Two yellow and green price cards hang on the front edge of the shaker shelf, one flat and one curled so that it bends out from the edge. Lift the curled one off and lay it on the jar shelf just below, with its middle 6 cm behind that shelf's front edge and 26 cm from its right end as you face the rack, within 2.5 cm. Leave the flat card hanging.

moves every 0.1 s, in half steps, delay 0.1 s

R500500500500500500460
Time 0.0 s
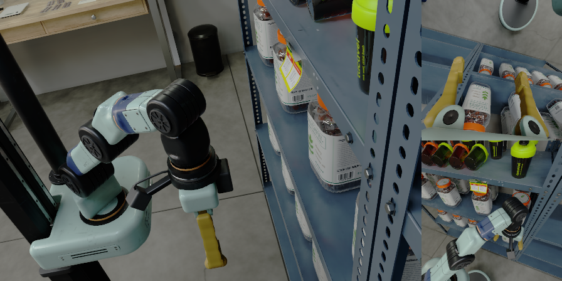C538 R481615337500600500491500600100e446581364

hold
R502500502502500498500
R504498510508500494500
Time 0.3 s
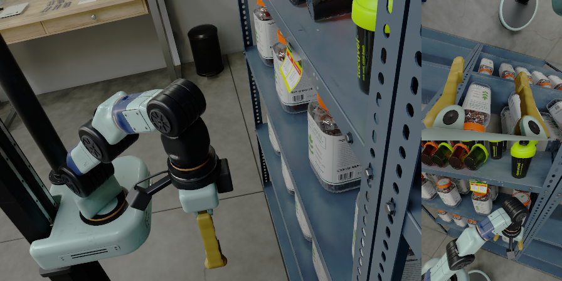C538 R481615337500600500491500600100e446581364

R508496516514498490500
R515494524522498485500
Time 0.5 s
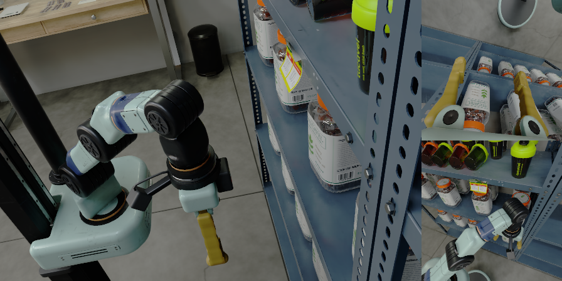C538 R482615338503600504491497600085e445580364

R519492531527498481500
R523490535531498477500
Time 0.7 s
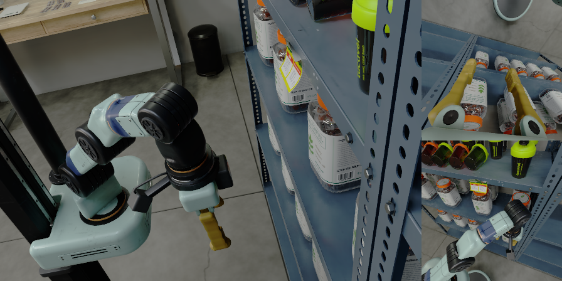C538 R484614341509599512490489599060e444581363

R523488537533496477500
R525488537533496477500
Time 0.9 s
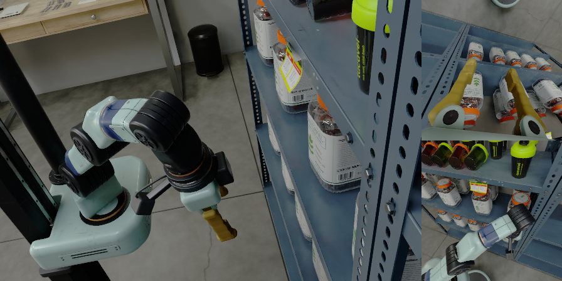C538 R486613345517596523487479597060e443580362

R525488537533496479500
R527486537533496479500
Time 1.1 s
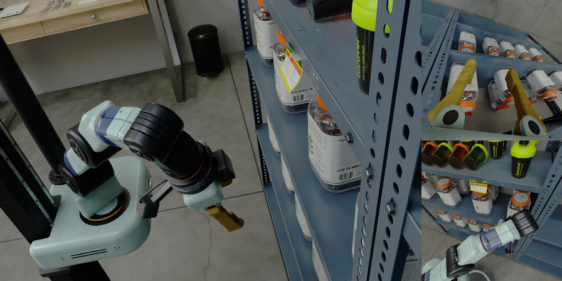C538 R489612349524590535483468593060e442580361

R527484535533498479500
R527484533533498479500
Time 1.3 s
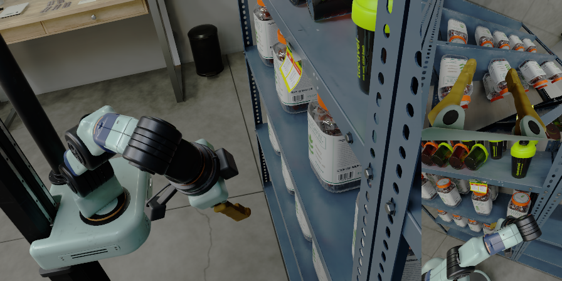C538 R492610353530583546479459589060e441580360

R527482531533496479500
R527480531535496479500
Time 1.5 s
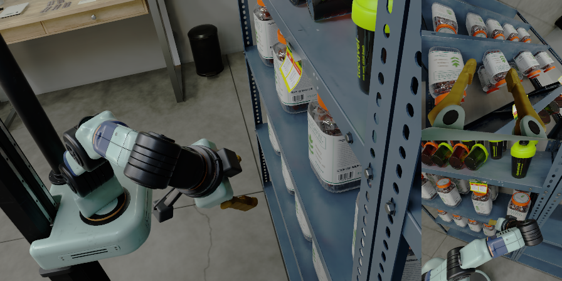C538 R495609356536575556475450583060e441580359

R527480531535496479500
R527480531533496479500
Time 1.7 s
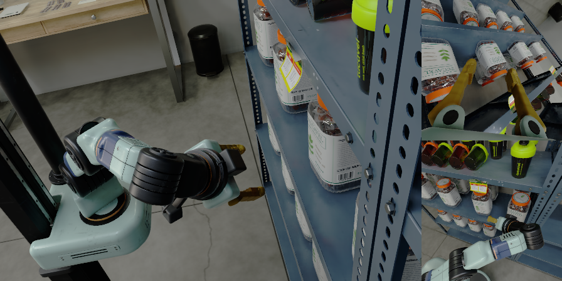C538 R498606360541564565469442576060e441581358

R529478531533496479500
R529476529535496479500
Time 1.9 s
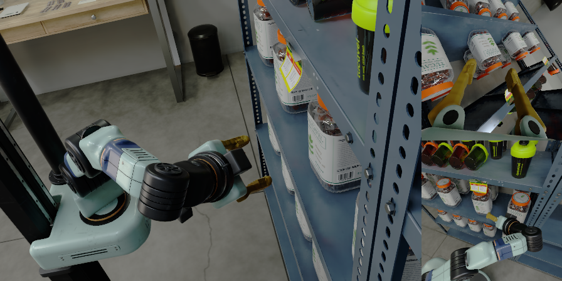C538 R501604363544552573463436568060e441582357

R529476529535498479500
R529476529533498479500
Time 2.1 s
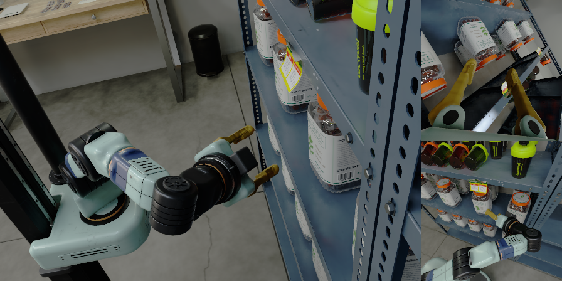C538 R504602366546539580457431558060e442583357

R527476529533496479500
R527476529533496479500
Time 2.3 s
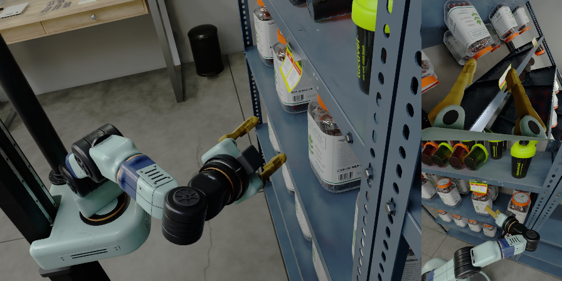C538 R507599369548525584451428549060e443584357

R527476529533498481500
R525480527530498483500
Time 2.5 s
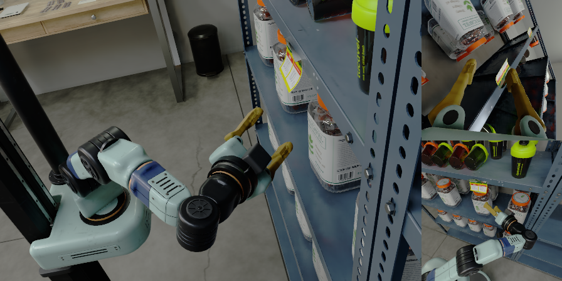C538 R510597372548511587445426540060e445586357

R519484521524498485500
R512488514518500489500
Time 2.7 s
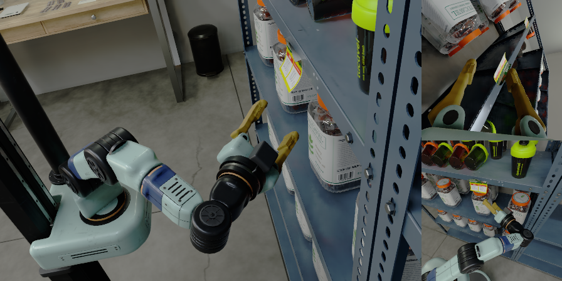C538 R513595375548499588440426531060e447587357

R506494508
R502498504504500498500
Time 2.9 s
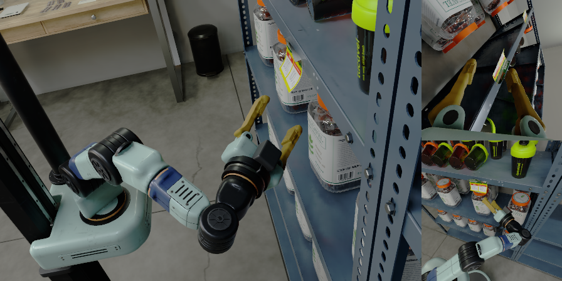C538 R514593377547492588438427527060e448588358

hold
R500500500500500500500
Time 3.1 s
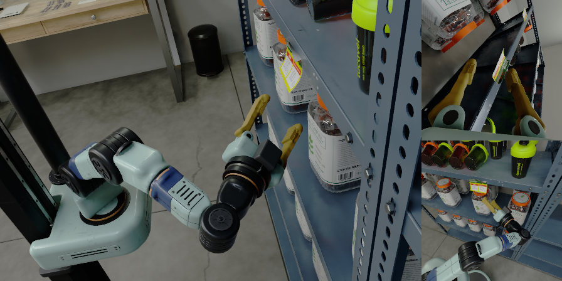C538 R514593377547491588437427527060e448588358

hold
R500500500500500500472
hold
R502498502504500498500
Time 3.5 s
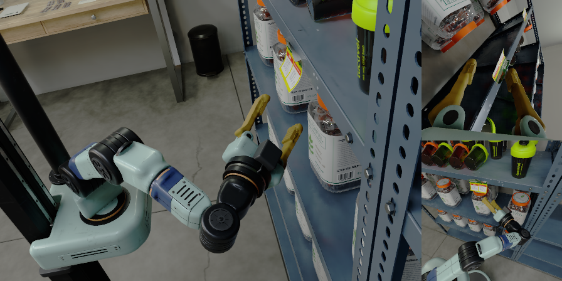C538 R514593377547491588437427527060e448588358

R506494504512500494500
R510490508518498489500
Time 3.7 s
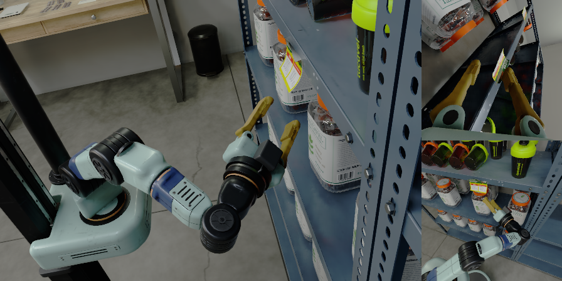C538 R514593377547489587436427525034e448588358

R512486512526498487500
R514484514532498483500
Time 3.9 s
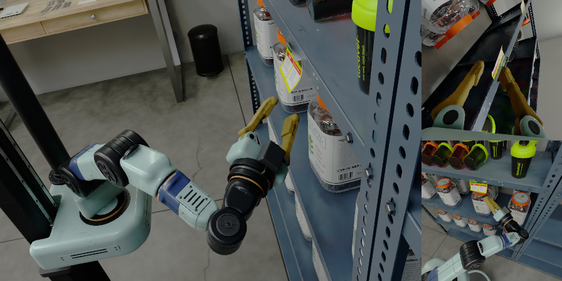C538 R515592378546480587433428519032e450590358

R516482516533498481500
R516482516533498481500
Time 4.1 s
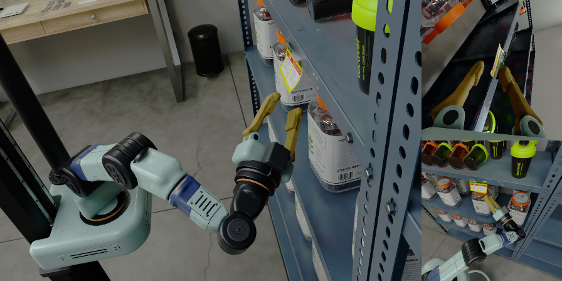C538 R517590380543467584428431510032e452592359

R514482516528498485500
R515482520522498489500
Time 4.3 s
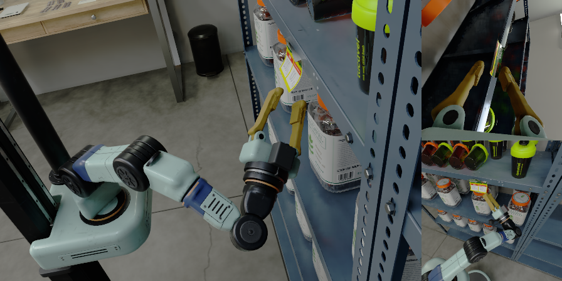C538 R519588381540454580423436502032e455595360

R513482522514500494500
R513482524506500496500
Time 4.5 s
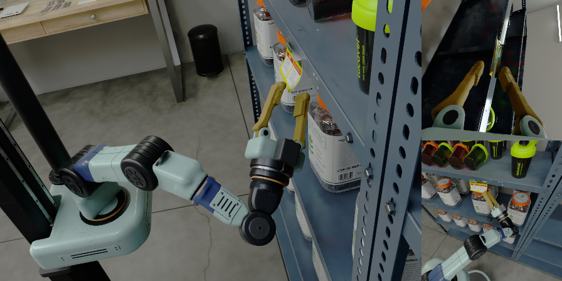C538 R520586384537448577421439497032e457597362

R511482524502500498500
R511486520
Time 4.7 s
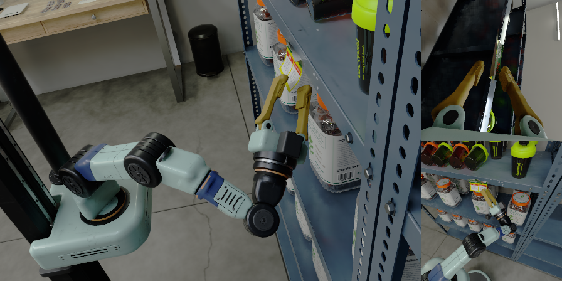C538 R522584386537446576420440496032e458597363

R506490514
R504494508
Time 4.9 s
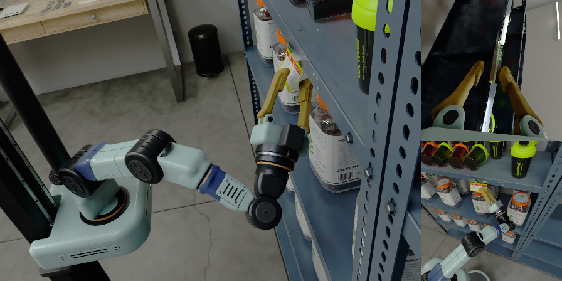C538 R523583388537446576420440496032e459596365

hold
hold
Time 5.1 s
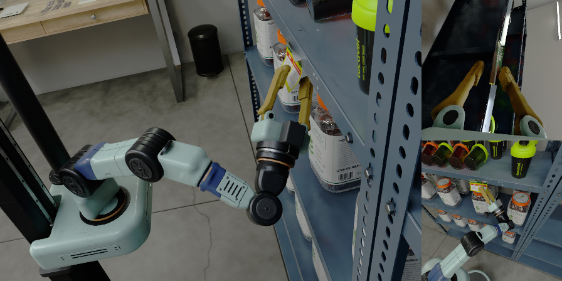C538 R523582389537446576420440496032e459596365

R500500500500500500468
hold
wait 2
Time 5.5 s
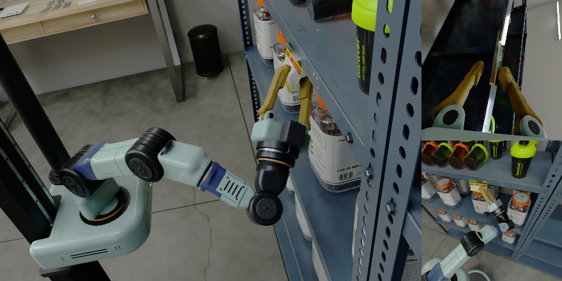C538 R523582389537446576420440496032e459596365

hold
hold
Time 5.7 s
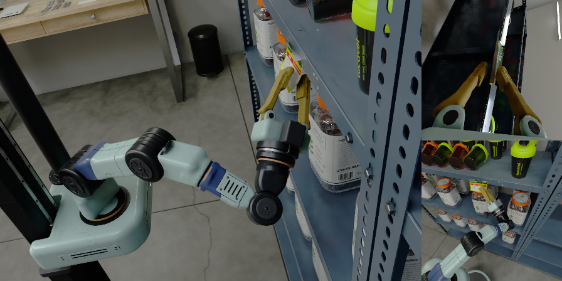C538 R523582389537446576420440496005e459596365

hold
hold
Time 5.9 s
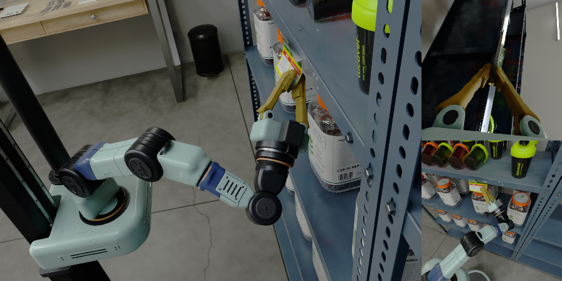C538 R522582389536446576420440496000e459596365

hold
R502502498
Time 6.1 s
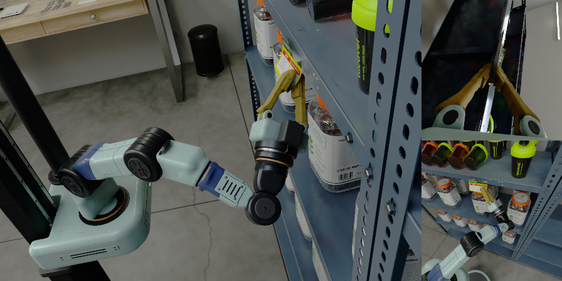C538 R522582389536446576420440496000e459596365

R498502498
R492500498
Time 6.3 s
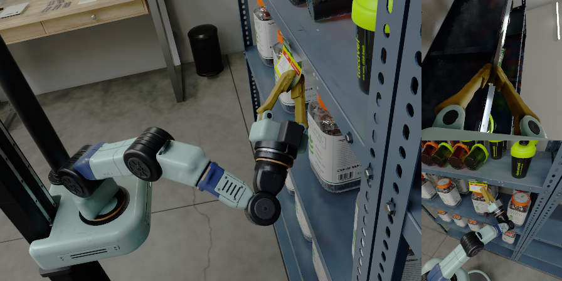C538 R522582389537446576420440496000e459596365

R482498499
R476496499
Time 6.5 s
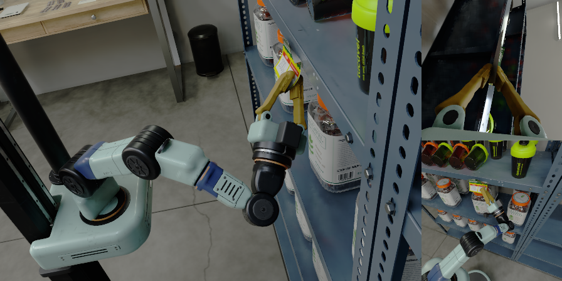C538 R521582389537446576420440496000e458594365

R474496499
R482498499
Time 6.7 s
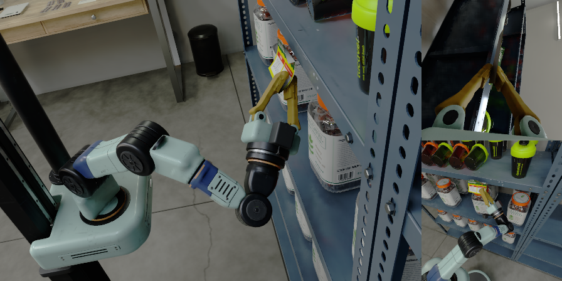C538 R519582389537446576420440496000e456592365

R490498498
hold
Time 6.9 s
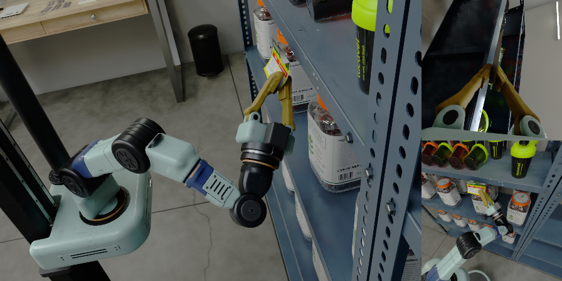C538 R517581388537446576420440496000e455590365

hold
R500502500
R500506498500500502500
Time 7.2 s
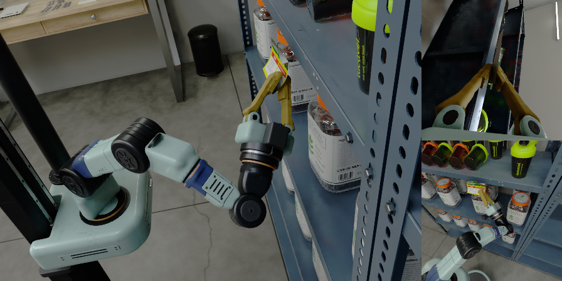C538 R517581388537446576420440496000e455590365

R502512494502502506500
R504528488504504514500
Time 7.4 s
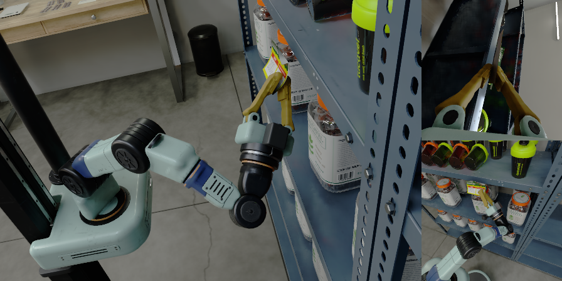C538 R517582388537446576421439496000e455590365

R505544482505504522500
R509556476507506530500
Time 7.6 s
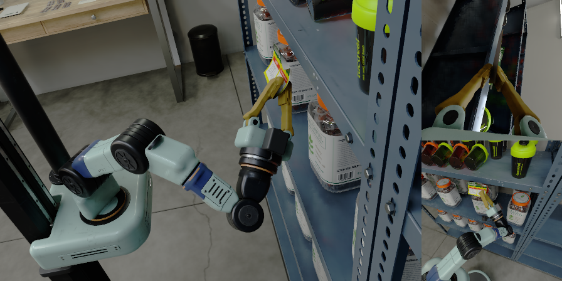C538 R517584387540446574423436496000e455590365

R511562472509508534500
R511564474509508538500
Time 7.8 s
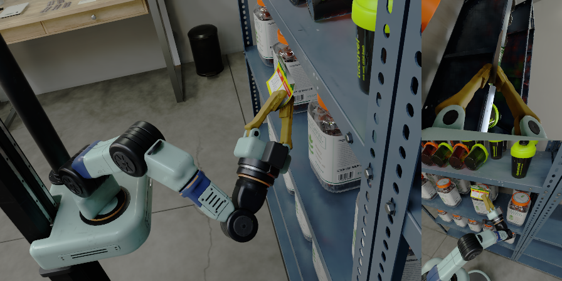C538 R518590384547449572430428495000e454590363

R511560476509508538500
R511556480507510538500
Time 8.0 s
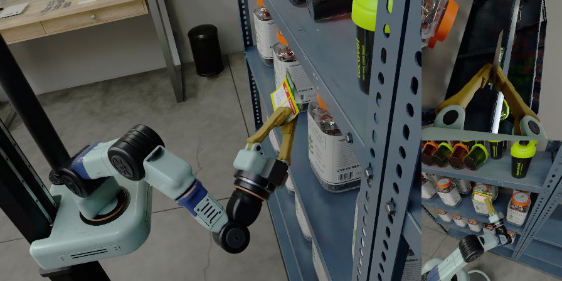C538 R519597381556453568440420494000e454591362

R511554482507510538500
R512552484509510538500
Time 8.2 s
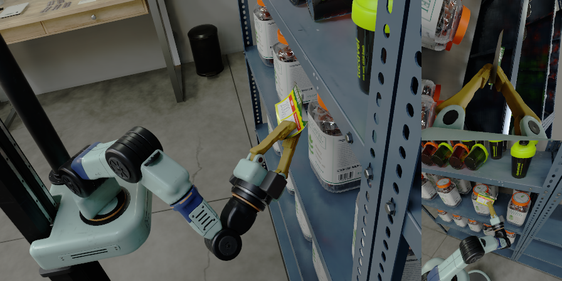C538 R520603379565459564452413493000e453591361

R514552484509510538500
R514552486507510540500
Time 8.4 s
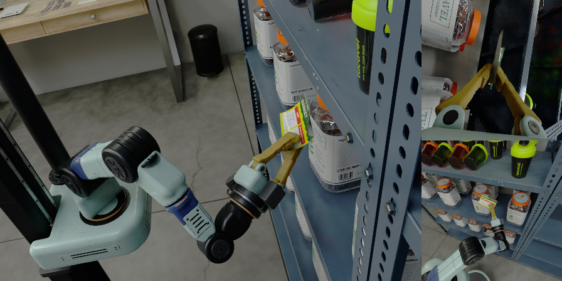C538 R521609377572466561464407491000e452590360

R514552488507510540500
R514552490507510538500
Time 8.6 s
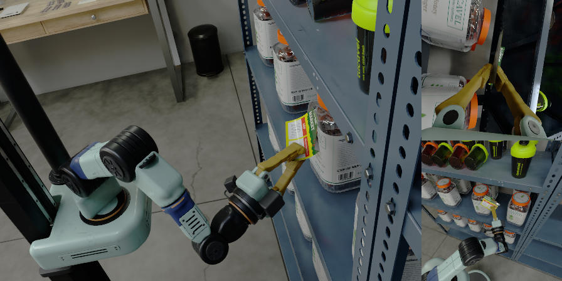C538 R523615376578475557477403489000e451589360

R514554490507512538500
R512554492507512538500
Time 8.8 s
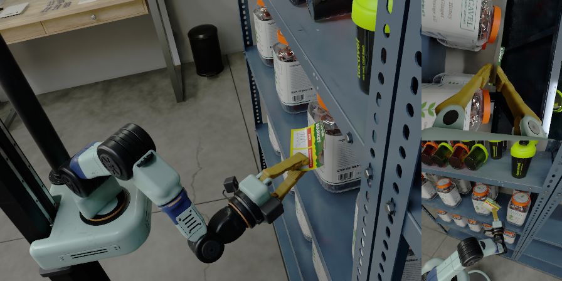C538 R524620374583484553490401487000e451588361

R512554492507512538500
R512556492507514538500
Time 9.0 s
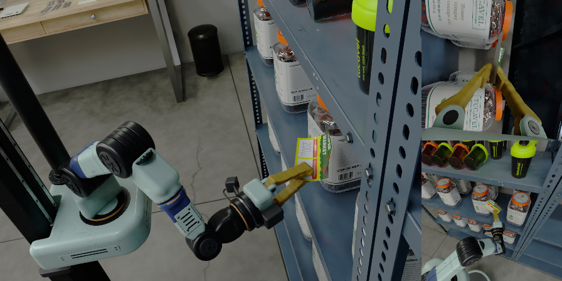C538 R525626373587494549503401484000e451587361

R510556494507514538500
R510556496507514538500
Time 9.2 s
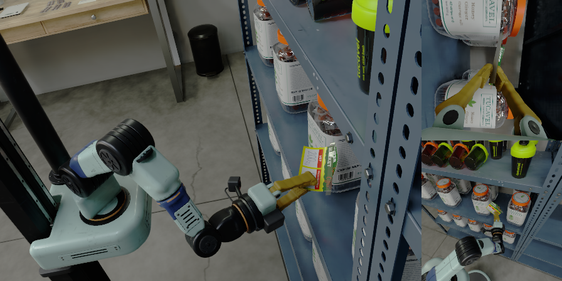C538 R527632372589505545515403480000e451587362

R510556496507514538500
R510558496505516538500
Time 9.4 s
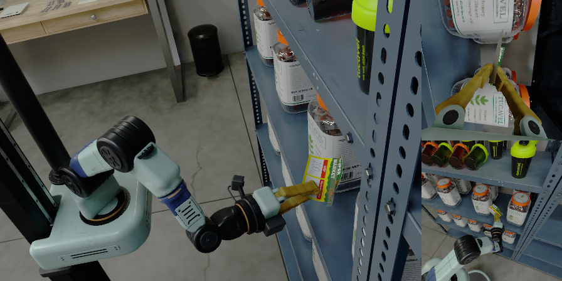C538 R528638372590516541527407476000e451586363

R510560498505516538500
R510560502505518536500
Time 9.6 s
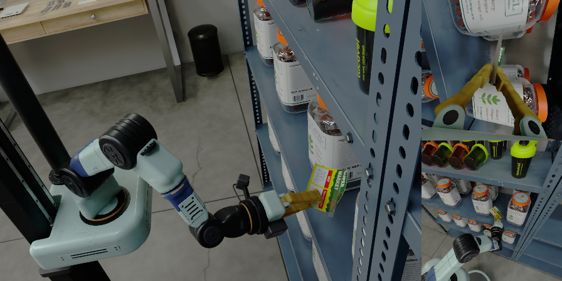C538 R529644372589527537538412472000e452586365

R510560506503518536500
R512556508503516532500
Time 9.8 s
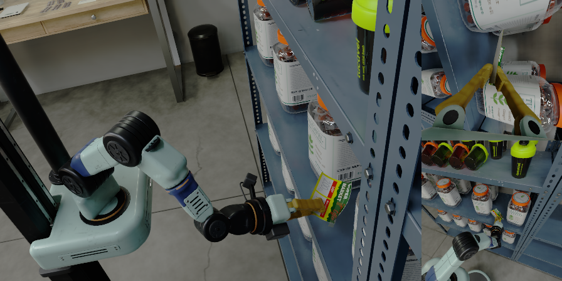C538 R530651372587538532548418467000e453587367

R512552508503514526500
R512544506501510518500
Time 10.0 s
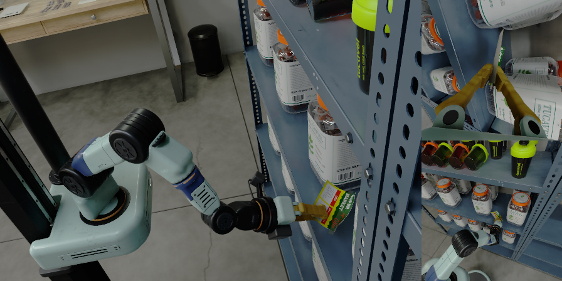C538 R531657373583548527555425463000e455587369

R512538504500506510500
R510528502500502506500
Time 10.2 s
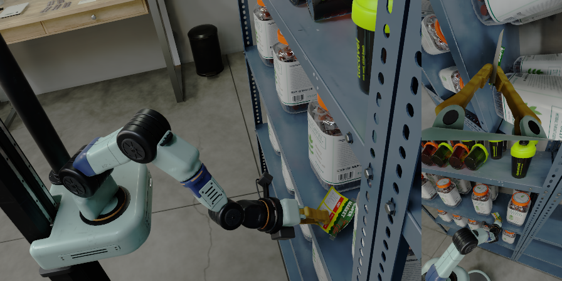C538 R533662373581554524559430460000e457589370

R506518502
R504510500
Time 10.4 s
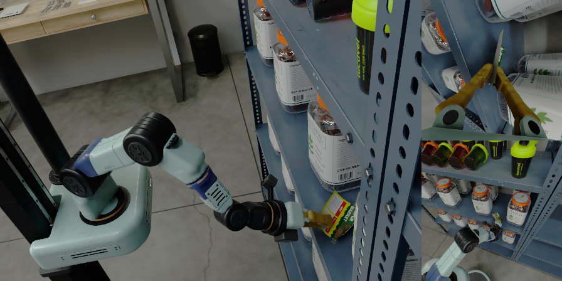C538 R534666373580556524560431460000e459592370

R502506500
hold
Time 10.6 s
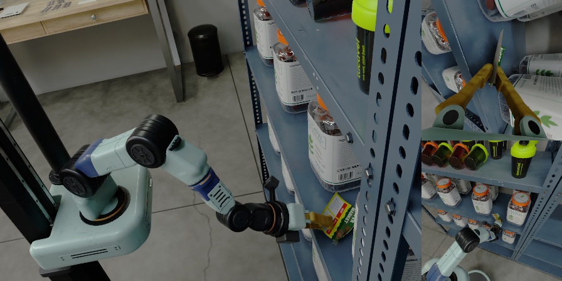C538 R534667374579556524560431460000e459593370

hold
R500498500500500500514
hold
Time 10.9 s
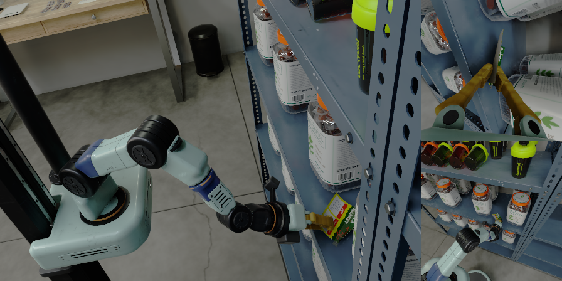C538 R534667374580556524560431460000e459593370

R500500500
hold
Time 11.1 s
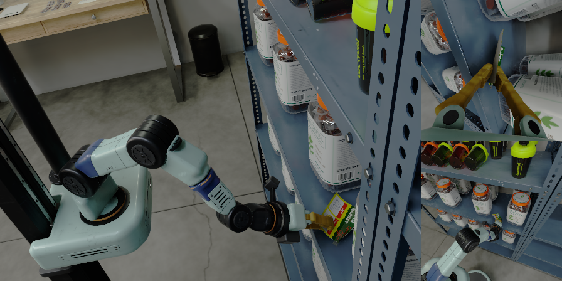C538 R534667374579556524560431460000e459593370

hold
hold
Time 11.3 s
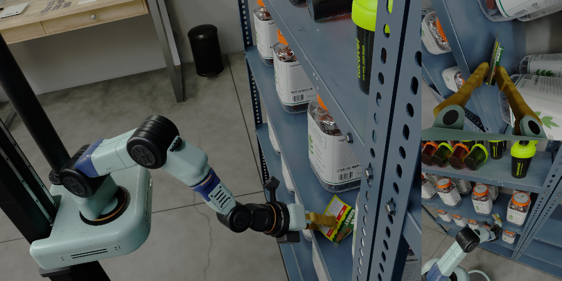C538 R534667374580556524560431460020e459593370

hold
R496502498
R490500496
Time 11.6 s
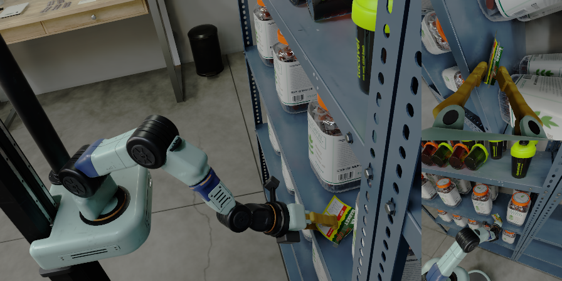C538 R534667374580556524560431460020e459593370

R476500493
R464498489
